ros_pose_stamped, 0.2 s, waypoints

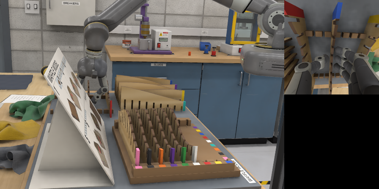R 739 148 51, 14 -13 -98, 92 39 8, 16, tips 0 -21 176, 30 19 178, 0 19 178, -30 19 178. Base. Camera 275 1353 428, 19 -94 -27, -98 -21 5
pose: {position: {x: 0.7387, y: 0.1480, z: 0.0510}, orientation: {x: 0.553, y: 0.827, z: -0.013, w: 0.095}}
gripper: {position: 0.0161}
thumb: {thumb_x: 0.0000, thumb_y: -0.0209, thumb_z: 0.1759}
index: {index_x: 0.0303, index_y: 0.0185, index_z: 0.1781}
middle: {middle_x: 0.0000, middle_y: 0.0186, middle_z: 0.1780}
ring: {ring_x: -0.0303, ring_y: 0.0186, ring_z: 0.1782}
base: {forward: 0.0000, left: 0.0000, turn_left: 0.000}

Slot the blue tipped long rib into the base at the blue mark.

pose: {position: {x: 0.7389, y: 0.1479, z: 0.0512}, orientation: {x: 0.554, y: 0.828, z: -0.012, w: 0.091}}
gripper: {position: 0.0053}
thumb: {thumb_x: 0.0000, thumb_y: -0.0146, thumb_z: 0.1759}
index: {index_x: 0.0303, index_y: 0.0121, index_z: 0.1782}
middle: {middle_x: 0.0000, middle_y: 0.0124, middle_z: 0.1780}
ring: {ring_x: -0.0303, ring_y: 0.0122, ring_z: 0.1782}
